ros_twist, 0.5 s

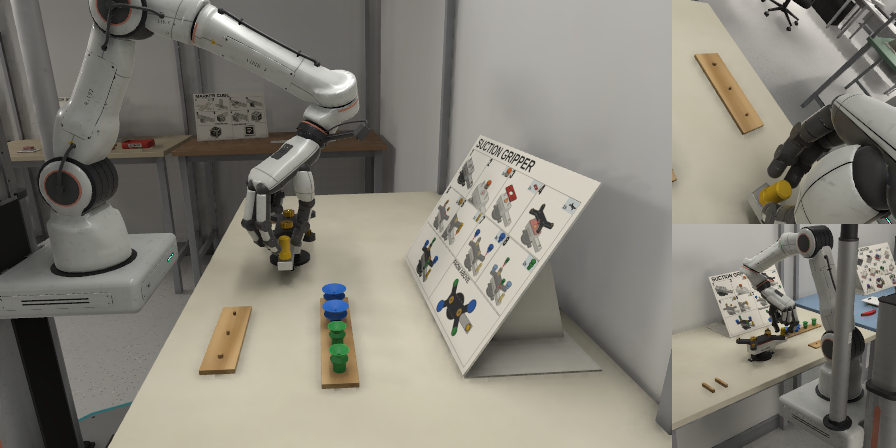R 486 -123 942, 1 1 -100, -88 -48 -1, 26, tips 21 43 176, 34 90 178, 9 91 178, -14 57 92, -31 56 82. Base. Camera 559 -977 1253, 3 95 -31, 100 -4 -2

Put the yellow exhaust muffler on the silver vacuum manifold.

twist: {linear: {x: 0.000, y: 0.000, z: 0.001}, angular: {x: 0.00, y: 0.00, z: 1.94}}
gripper: {position: 0.027}
thumb: {thumb_x: 0.000, thumb_y: 0.000, thumb_z: 0.000}
index: {index_x: 0.000, index_y: 0.000, index_z: 0.000}
middle: {middle_x: 0.000, middle_y: 0.000, middle_z: 0.000}
ring: {ring_x: 0.000, ring_y: 0.000, ring_z: 0.002}
little: {little_x: 0.001, little_y: -0.001, little_z: 0.002}
cmd_vel: {linear: {x: 0.000, y: 0.000}, angular: {z: 0.000}}
